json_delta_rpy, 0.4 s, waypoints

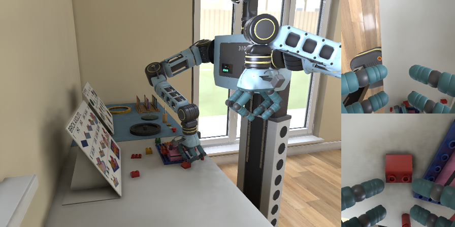R 311 -46 19, -9 0 -100, -1 -100 0, 28, tips 19 -22 109, 19 22 109, -19 22 109, -19 -22 109. L 423 340 318, 0 1 -100, 94 -34 0, 22, tips 19 19 109, 19 -19 109, -19 -19 109, -19 19 109. Base. Camera 941 733 511, -54 -80 -27, -83 56 -1

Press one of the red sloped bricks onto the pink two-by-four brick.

{"right": {"position": {"x": -0.5, "y": -0.7, "z": -6.1}, "rotation": {"roll": 0.0, "pitch": -0.1, "yaw": 0.0}, "grip": 0.11, "thumb": {"thumb_x": 0.0, "thumb_y": 8.6, "thumb_z": 0.0}, "index": {"index_x": 0.0, "index_y": -8.0, "index_z": 0.0}, "middle": {"middle_x": 0.0, "middle_y": -8.0, "middle_z": 0.0}, "ring": {"ring_x": 0.0, "ring_y": 8.0, "ring_z": 0.0}}, "left": {"position": {"x": 0.1, "y": 0.0, "z": -0.1}, "thumb": {"thumb_x": 0.0, "thumb_y": -0.3, "thumb_z": -0.1}, "index": {"index_x": 0.0, "index_y": -0.2, "index_z": 0.1}, "middle": {"middle_x": 0.0, "middle_y": -0.2, "middle_z": 0.1}, "ring": {"ring_x": 0.0, "ring_y": 0.0, "ring_z": 0.1}}, "base": {"forward": -0.2, "left": 0.0, "turn_left": 0.0}}
